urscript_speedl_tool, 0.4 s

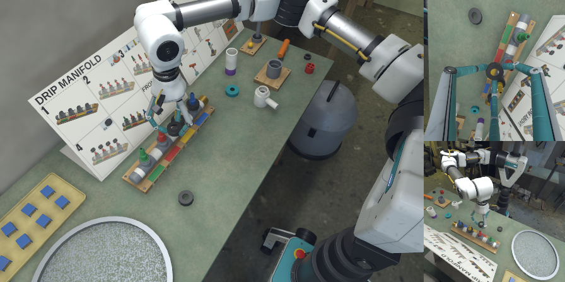R -99 687 523, 0 100 0, -73 0 68, 37, tips 0 -24 199, 22 13 199, -21 13 199. Base. Camera 827, 1 82 57, 100 -1 0

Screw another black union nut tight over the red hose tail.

speedl(in_tool([0.025, 0.071, -0.001, -0.01, -0.01, -0.90]), a=5)
rq_move(222)
set_thumb([0.000, 0.000, 0.000])
set_index([0.000, 0.000, 0.000])
set_middle([0.000, 0.000, 0.000])
set_base([0.000, 0.000, 0.000])
